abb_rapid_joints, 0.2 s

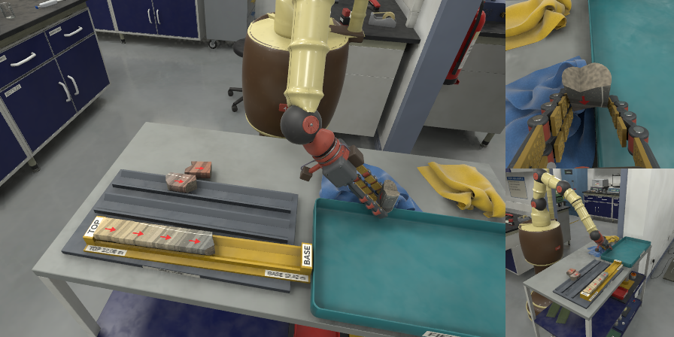R joints -3 17 83 46 66 53 -137, 580 235 45, 2 74 -68, 100 -2 0, 47. Torso joints 270. Base. Camera 1110 5 583, -74 -9 -67, -15 99 3
MoveAbsJ [-3.3,16.8,83.3,46.0,66.2,53.3,-136.6], vmax, fine, tool0;
g_MoveTo 47.1;
Set_torso [270.5];
Set_base [0.0,0.0,0.0];

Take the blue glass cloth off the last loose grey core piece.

MoveAbsJ [-3.5,17.3,83.3,45.7,66.3,52.9,-136.5], vmax, fine, tool0;
g_MoveTo 43.7;
